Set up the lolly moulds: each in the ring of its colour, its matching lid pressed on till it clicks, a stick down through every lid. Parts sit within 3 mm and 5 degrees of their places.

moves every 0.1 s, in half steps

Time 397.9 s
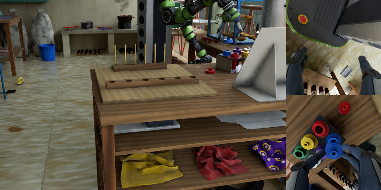C520 R612559628500600501407500538037t500473645i512528647m488526647e544535696 L588666810466591523424459551126t500575645i512426647m488426646e580551816

R495556488521500494500
R496562490522500491500
R496550493516500494500
R497534500
R500518508501500499500
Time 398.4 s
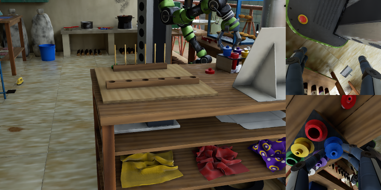C520 R611569626504599513407499537037t500473645i512528647m488526647e543534693 L588666810466591523424459551126t500575645i512426647m488426646e580551816

R504508513496500501500
R504506513484500506500
R504504510474500510500
R501506507476500509500
R498508504
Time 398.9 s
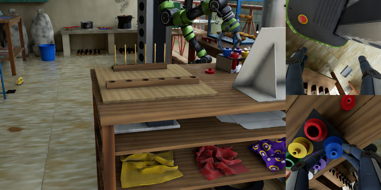C520 R612570628500600503407499538037t500473645i512528647m488526646e543537697 L588666810466591523424459551126t500575645i512426647m488426646e580551816

R499510501
R497512500
R497510500
hold
hold
hold
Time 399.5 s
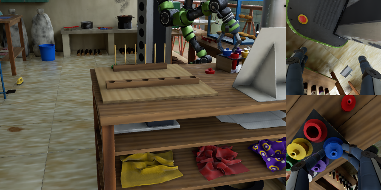C520 R612572628499600500407499537039t500472645i512529647m488527647e542538698 L588666810466591523424459551126t500575645i512426647m488426646e580551816

hold
Rt500506499i500494499m500495499
R499500501t500501500i500500501m500499500
R499498501t500499500i500502500m500502500
R499492501t500498500i500503500m500503500
R499476501t500496500i500504500m500504500
R496458498
R478450485i500502500m500504500
R455456465t500496500i500503500m500505500
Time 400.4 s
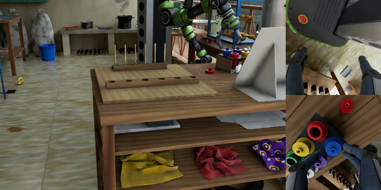C520 R611566626499600500407499538048t500468645i512533647m488532647e543537697 L589666810466591523424459551126t500575645i512426647m488426646e580552816

R427478447t500495500i500504500m500505500
R411504435501498499500m500504500
R404532431
R408556429500498497500
R421574431499496499500
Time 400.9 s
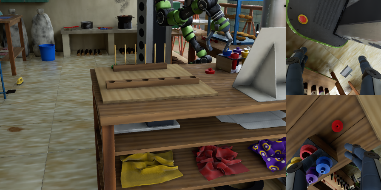C520 R594570614500600501407500537056t500463645i512536647m488536647e537537692 L588666810466591523424459551126t500575645i512426647m488426646e580552816

R435586435
R451586444
R467576455
R480552472
R488528487
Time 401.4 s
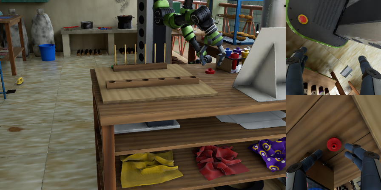C520 R586585604500600500406500535056t500463645i512536647m488536647e533535688 L588666810466591523424459551126t500575645i512426647m488426646e580551816

hold
hold
hold
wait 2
R501516501500498500500
R501532501
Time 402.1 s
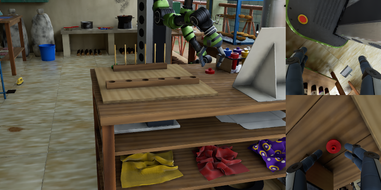C520 R586586604500600500406500535056t500463645i512536647m488536647e532535688 L588666810466591523424459551126t500575645i512426647m488426646e580551816

R501540501
R501536501i500499500
R500526503t500504500i500497500m500497500
R500516503t500502500
R500508503t500505499i500496499m500496499
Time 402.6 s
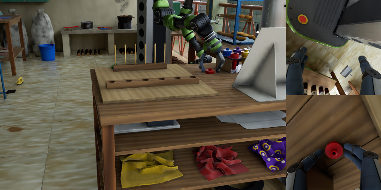C520 R586593604500600500406500535052t500465645i512534647m488534647e532535688 L588666810466591523424459551126t500575645i512426647m488426646e580551816

Rt500500501i500499500m500499500
Rt500500501
Rt500503500i500496500m500497500
Rt500511500i500489500m500489500
R499498501t500504499i500497499m500497500
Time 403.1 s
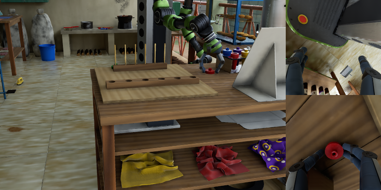C520 R586593604500600500406500535043t500470645i512529647m488530646e532535688 L588666810466591523424459551126t500575645i512426647m488426646e580551816

Rt500502500i500498500m500498500
Rt500504499i500497499m500497499
Rt500510498i500492499m500493499
Rt500514496i500489497m500489497
hold
